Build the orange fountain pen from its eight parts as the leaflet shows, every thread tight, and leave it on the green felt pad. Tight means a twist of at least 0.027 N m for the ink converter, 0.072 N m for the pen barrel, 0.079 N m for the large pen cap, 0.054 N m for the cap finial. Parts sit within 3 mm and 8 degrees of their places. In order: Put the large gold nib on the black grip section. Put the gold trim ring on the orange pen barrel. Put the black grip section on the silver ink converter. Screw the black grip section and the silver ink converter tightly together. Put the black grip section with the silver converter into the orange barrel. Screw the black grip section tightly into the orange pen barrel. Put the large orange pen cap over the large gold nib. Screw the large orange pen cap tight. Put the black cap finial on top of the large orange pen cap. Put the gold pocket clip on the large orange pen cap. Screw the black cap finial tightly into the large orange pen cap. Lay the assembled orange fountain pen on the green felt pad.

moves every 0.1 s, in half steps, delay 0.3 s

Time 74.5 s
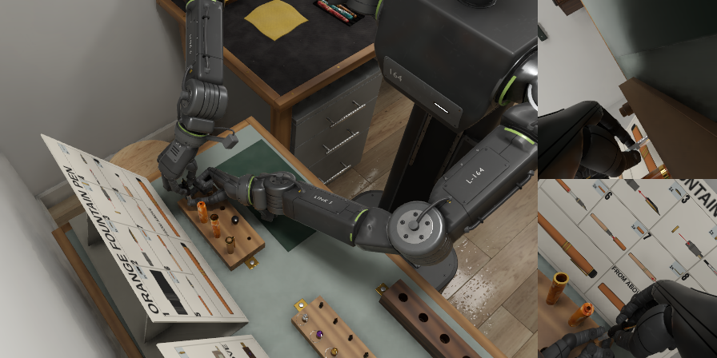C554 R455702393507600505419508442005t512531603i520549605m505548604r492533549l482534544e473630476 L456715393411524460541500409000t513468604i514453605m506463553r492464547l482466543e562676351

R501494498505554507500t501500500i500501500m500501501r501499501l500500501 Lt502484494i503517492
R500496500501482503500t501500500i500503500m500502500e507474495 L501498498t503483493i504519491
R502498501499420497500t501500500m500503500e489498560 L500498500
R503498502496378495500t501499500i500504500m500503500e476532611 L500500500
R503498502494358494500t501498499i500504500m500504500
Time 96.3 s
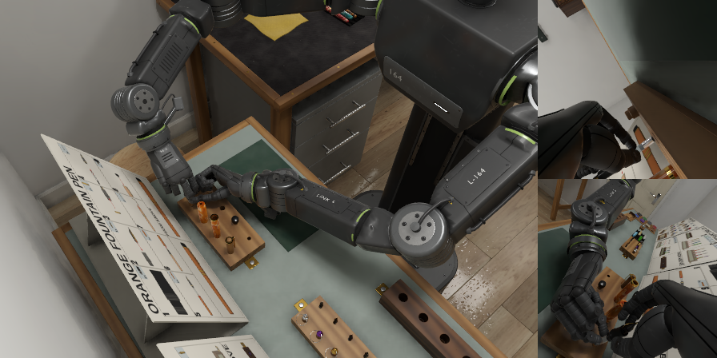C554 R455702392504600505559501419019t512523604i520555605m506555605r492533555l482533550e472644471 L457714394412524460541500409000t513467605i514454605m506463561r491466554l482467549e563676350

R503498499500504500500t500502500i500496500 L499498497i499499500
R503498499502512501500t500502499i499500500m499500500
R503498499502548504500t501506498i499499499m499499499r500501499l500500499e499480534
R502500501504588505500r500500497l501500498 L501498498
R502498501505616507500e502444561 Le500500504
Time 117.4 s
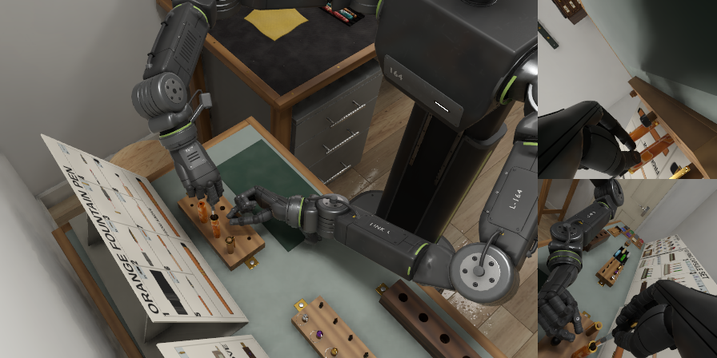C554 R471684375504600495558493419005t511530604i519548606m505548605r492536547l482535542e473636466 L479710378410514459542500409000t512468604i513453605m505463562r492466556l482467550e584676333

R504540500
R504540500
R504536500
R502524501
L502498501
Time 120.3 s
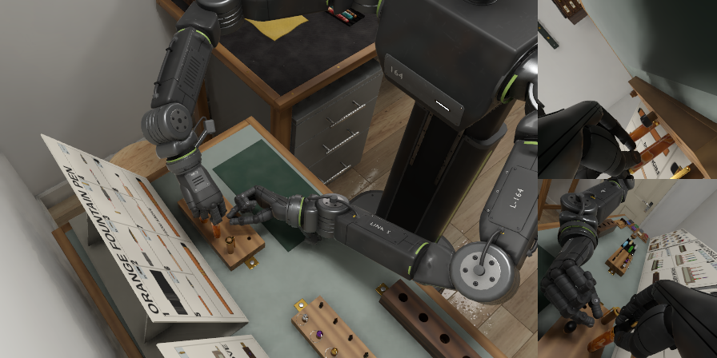C554 R470700375504600495558493419005t512530604i520547605m505548605r492536547l482535542e473644465 L479710378410514459542500409000t512468604i513453605m505463562r492466556l482467550e584676333

hold
Rt502506498i499495498m500498499 L492500498
Rt500501500i500499500m500499500 L483500493
Rt500499500i500501500m500501500 L477502492
Rt500499500i500502500m500502500 L475502491
R501498498504500498500t500498500i500502500m500503500 L481502494
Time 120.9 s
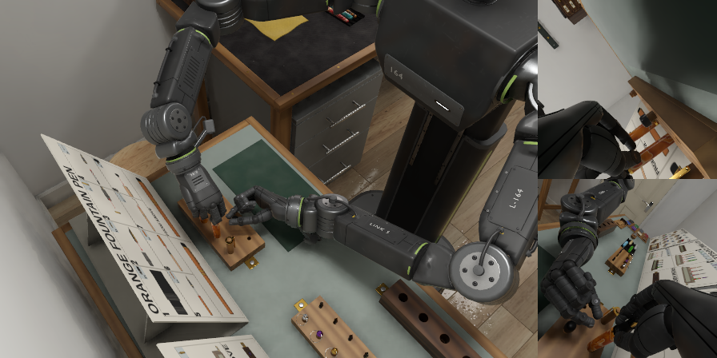C554 R470700375504600495558493419006t512530604i520548605m505548605r492536547l482535542e473644465 L479710378410514459542500409000t512468604i513453605m505463562r492466556l482467550e584676333

R498498496506500497500t500498500i500503500m500503500 L487500495
R496498495507500495500t500494500i500507500m500506500r500500501l500499501 L493500496
R494498494507500495500t501495500r500498505l500498504 L495500497
R494498494510498494500r500499504l500499503 L495500497
R496498495510498494500r500499503l501499505 L495500497
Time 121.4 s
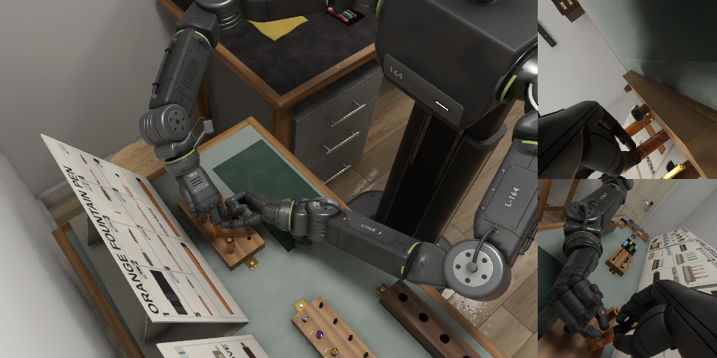C554 R470700375506600497558494419012t512527604i521551605m505552605r492536547l482535542e473644464 L474710376410514459542500409000t512468604i513453605m505463562r492466556l482467550e582677335

R493498496510500494500i499500500r500498503 L495500497
R496498495507500495500r500498503l501499503 L495498497
R497498498506500497500
Rl500500502 L498498499
Rr500501501
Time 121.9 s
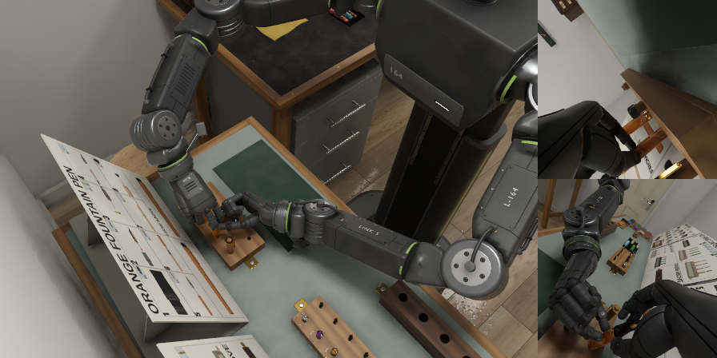C554 R468700374510599503558497419021t513523604i520557605m505556605r492533552l482533548e474644459 L473711376410514459541500409000t512468604i513453605m505463562r492466556l482467550e582677335

R500498500l500500501
Rr500501501
hold
Rr500500501
L497498498t500501500
hold
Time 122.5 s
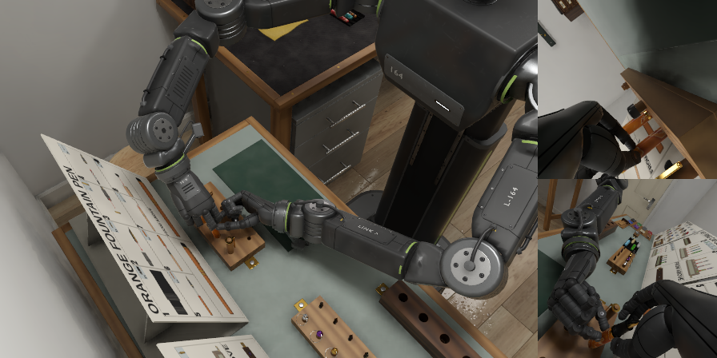C554 R468700374511599505558498419021t513522604i520556605m505556605r492534555l482533550e474644456 L473711376410514459541500409000t513468604i513453605m505463562r492466556l482467550e581677336

L497500498
hold
L498500496
Li500501500
L498498496
hold
Lt500499500
hold
Rt500502500i500498500m500498500
R503498502497502501500t500504500i500496500m500496500 L496498495i500502500
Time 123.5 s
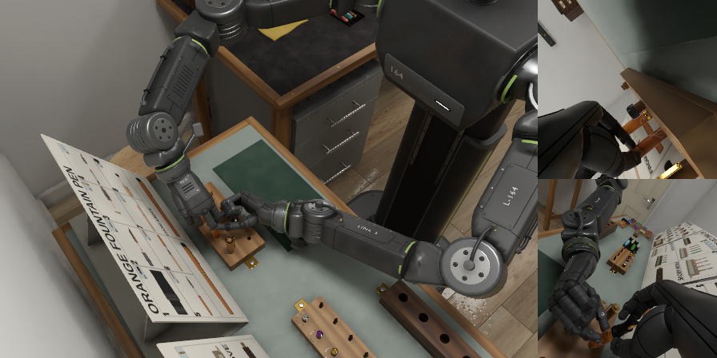C554 R468700374511599505558498419021t513522604i520556605m505556605r492533555l482533550e474644456 L472711376410514459541500409000t512469604i513452606m505463562r492466556l482467550e581677336

R502498504495504501500i500496500 Lt501500500
Rt500503500i500496500m500496500
R501500503497504501500t500503500i500495500m500496500
R502500501499504502500t500503500m500496500 L496500495i501503499
R502500501502512501500t500503500i500497500
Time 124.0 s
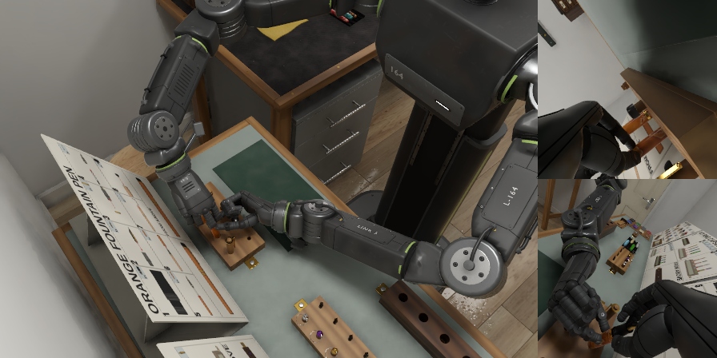C554 R468700374510599504557497418015t513526604i520553605m505553605r492533555l482533550e474644457 L472711376410514459541500409000t513468604i513452606m505463562r492466556l482467550e581677336

R503500499505546503500t501500500i500499500m500501500 L494500494
R502500501510586503500t501505498i500497499m500499499r500500499l500500499e489452547 Lt500499500
R503500499510614503500t501511496i499495498m500496498r500500498l500500498 L496498495
R503498499510624503500t501514495i499494497m500494497r500500497 Li500503499
R503496499508624502500m500495498l501500498
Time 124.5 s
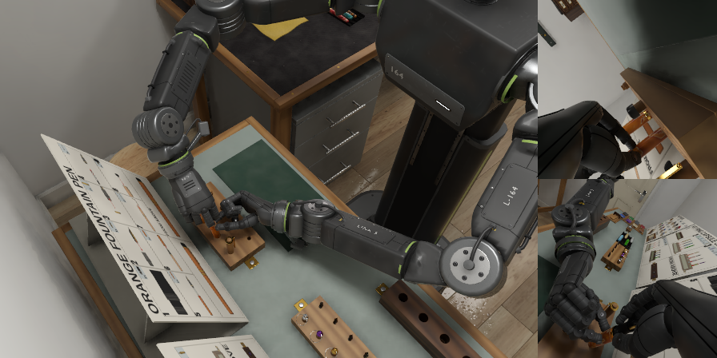C554 R468700374509599504546499411010t513527604i520549605m505550605r492533555l482533550e474644460 L472711376410514459541500409000t513469604i514452606m505463562r492466556l482467550e581677336

R503496499509622500500t502512496i499494498r500500498l501500498e509420480 L495500493t501498500
R504496498509624500500r500500498
R501498498510630503500m500495498r500500498l500500498
R499498497513640505500i498493498r500500498l500500498e519478426
R499498497514646508500
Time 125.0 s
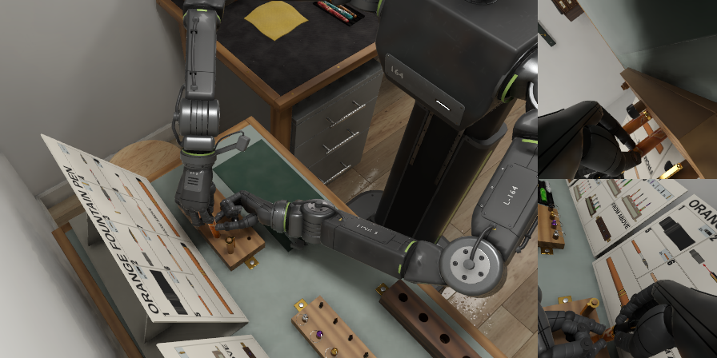C554 R468700375510599505468508406005t512530603i520548605m505548604r492533552l483533547e473628464 L472711376410514459541500409000t512469605i513452606m505463562r492466556l482467550e581677336

R499498497514648508500r500500498l500500498e536484389
R501498498517648507500e552476373
R501498498515636506500t502507498i499496498m500496499e559474377 L496498495
R503498499513600505500t501502500i500499500m500499500r500500501l500500501 Li501504498
R503498499507546504500t500500499i500501500m500501500 L494498494t501497499i501505498
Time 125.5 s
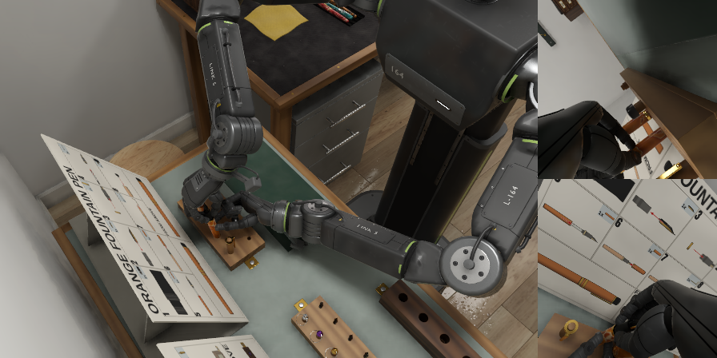C554 R468700374512599502405512470005t512530603i520547605m505548604r492533549l482533545e477623452 L472711376410514459541500409000t513469605i513452606m505463562r492466556l482467550e581678336

R502498501500474500500t500499500i500502501m500502500
R502500501492414498500i500503500m500503500
R501500503489376496500t501498500i500503500m500503500e455504599
R502498501484358496500t501495500i500507500m500506500r500500501l500500501 Li500506499
R503498502484352496500t501494500i500506500r500500503e455534619
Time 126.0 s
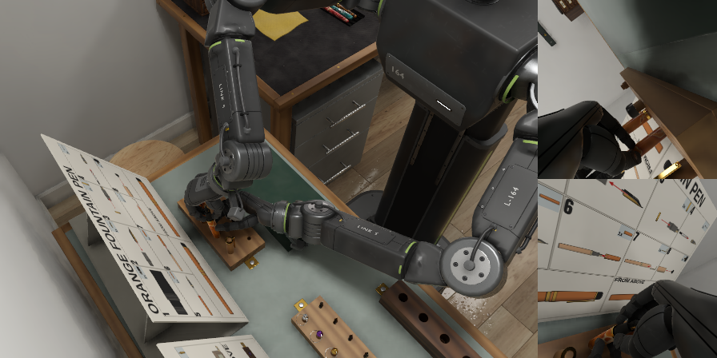C554 R468700374511599503401510510009t511528604i520549606m505549605r492533550l482533545e484619437 L472711376410514459541501409000t513469605i513452605m505463562r492466556l482467550e581677336

R502498501484352496500t500496501l500500501
R501498503484358496500m500502501r500500503l500500501 Li501507498
R499498502483366497500r500501503l500500501
R498496496481370496500l500500501e483588550 Lt500497499i501507498
R496498495481372496500l500500501e489626535 Li501507498
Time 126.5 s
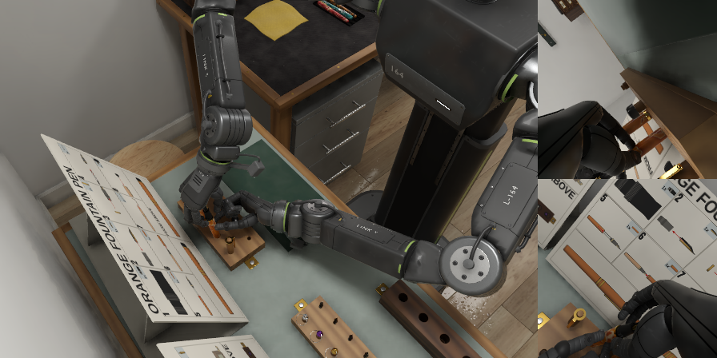C554 R469700374511599505434511426021t512522604i520556605m505556605r492533553l482533546e476622457 L472711376410514459541500409000t513469605i513452606m505463562r492466556l482467550e581677336

R497498498482366495500t500506500i500495500m500495500l500500503
R496500502481360494500
R499498502482378492500t500506500i500494500m500494500e513570445 Li501508498
R505498499486420492500t500505500i500495500m500494500
R505498499491462495500t501504499i500498499m500498499
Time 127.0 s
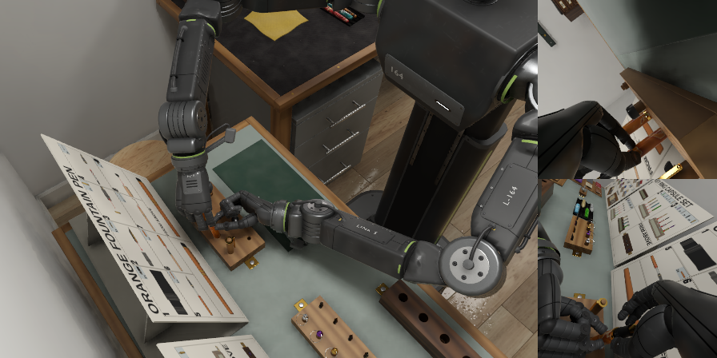C554 R468700374508599506516504401018t512524605i520554606m505554606r492534555l482533549e473638465 L472711376410514459541500409000t512469604i513452606m505463562r492466556l482467550e581678336

R504500498497490498500t501509497i499497499m500497498r500500498l501500498 Lt501496499i501507497
R502500501503524499500t501514495i499495498m500496497 Li501507497
R500500500508568502500t501513495i499495498r500500497
R500500500512604502500t501513495i499493497m500494497l501500498e488444553
R502498501512624502500r499500498 Lt501494499i501506498
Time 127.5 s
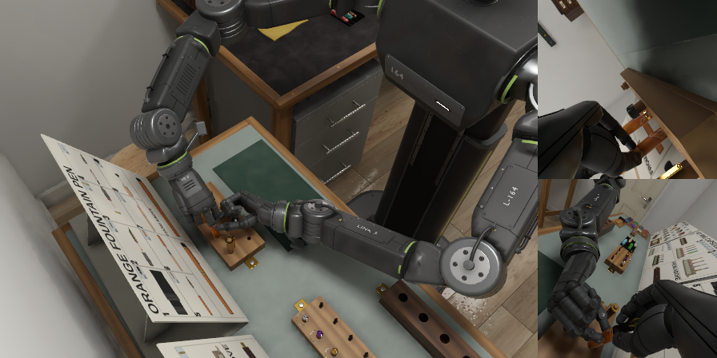C554 R468700374510600502556497417007t513529604i520549605m505549605r492534554l482533549e474647459 L472711376410514459541500409000t513470605i514454605m505463562r492466556l482467550e581678336

R503498499510628503500t501512496i498493498r499500498l500500498
R503498499508628502500r500500498l500500498e502428501 Lt500494498
R504498498508626502500 Li501506498
R502498497510632503500m499494498r500500498l500500498 Lt500494498
R502498497511640504500
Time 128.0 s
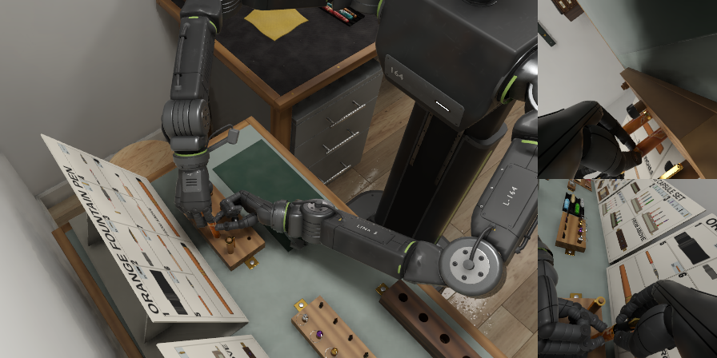C554 R468700375509599505490506401006t512530604i520548605m506549604r492534551l483533546e473637466 L472711376410514459541500409000t513469605i514453605m505463562r492466556l482467550e581678336

R500498496513646505500e517490413
R500500496515648506500t503512496r500501498l500501499e531476389
R501500498515648506500e550450367
R501500498517644507500t503510496i499495498m500496498r500501499e568438357
R500498500515612506500t501504499i500498500m500499500r500500501e561450385
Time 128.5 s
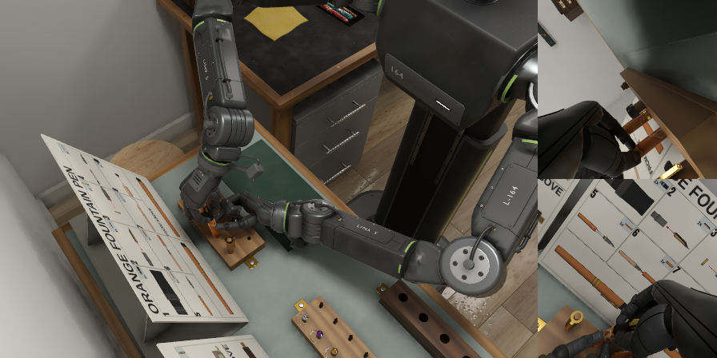C554 R468700374512599503416512447005t511531604i519548605m505548604r492534549l482533544e474629459 L472711376410514459541500409000t512469604i513453605m505463562r492466556l482467550e581678336

R500498500509566505500t499500500i500501500m500501500r500499501l500499501 Lt501494499
R500498500501494503500t500499500i500502500m500502500e514470487 Li501507498
R501500503494430499500t500499500i500502500m500502500
R501500503489384496500t501498500i500503500m500503500e460500590
R501500503487362495500t501495500i500505500m500505500r500500501 Li501508498
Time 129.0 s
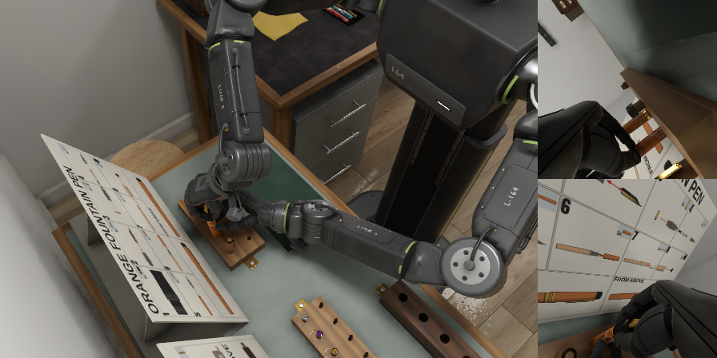C554 R468700374511599502402510519008t511529604i519549605m505549604r492534549l482533544e483621437 L472711376410514459541501409000t513468604i513452605m505463562r492466556l482467550e581678336

R502500501484354496500t501494500i500506500m500506501r500500502l500500502
R502498501483350497500t501496500r500501504l501500503 Li501509497
R502498501483356497500r500500504l501499503e470542593
R502496501483364497500m501501500r500499503l500500501 Lt501496498
R498496499483370497500r500499502l500500501e480584560
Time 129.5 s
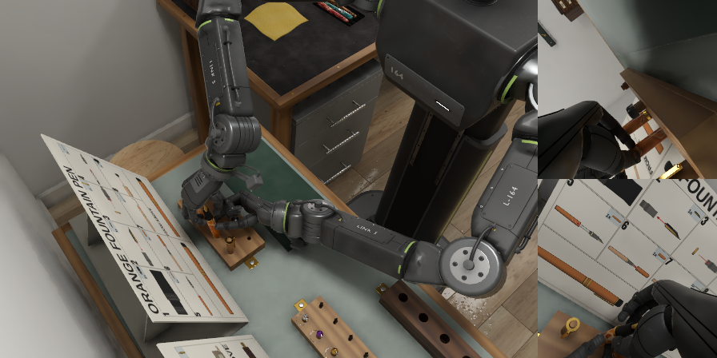C554 R468700374511599504417512445019t512523604i519555605m505555605r492534550l482533545e478620451 L472711376410514459541500409000t512468605i513452606m505463562r492466556l482467550e581678336

R495496497481372496500r500500502l500500501e486616540 Le499500502
R494498499482368495500 Li501509497
R495498501481362494500l500500502
R499498502482368492500
R504498500483404493500
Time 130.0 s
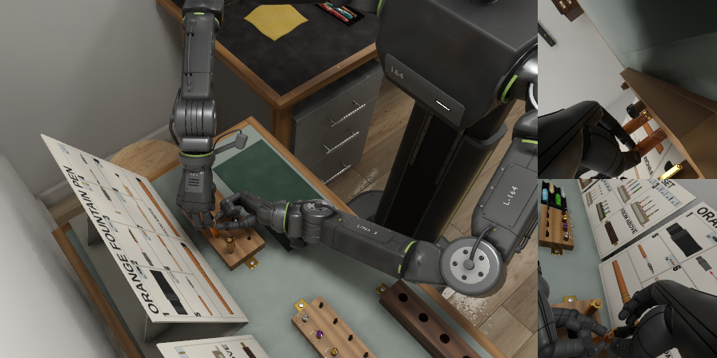C554 R469700374509599505492506400022t512522604i519556605m505557605r492533554l482532548e473631465 L472711376410514459541500409000t513468604i513452606m505463562r492466556l482467550e581678336

Lt501495499
R504500500495478497500
R503500499
hold
hold
